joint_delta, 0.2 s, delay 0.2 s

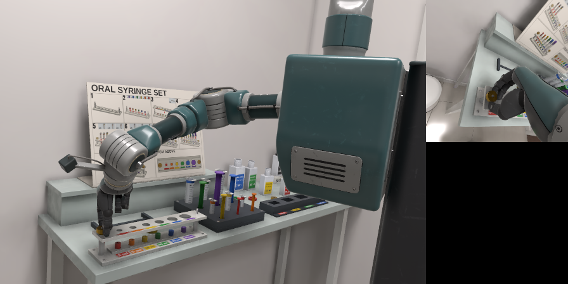R joints 83 3 -106 93 -126 98 -50, 500 90 75, -1 0 -100, 81 -59 0, 15, tips 15 27 124, 21 64 126, 5 51 120, -10 43 56, -22 42 51. Torso joints 754. Base. Camera -87 645 411, 50 -85 -15, -85 -52 10

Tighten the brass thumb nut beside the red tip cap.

R500499501498498497499529t501488501i502516500m501526505r500498506l501498505 B500500500
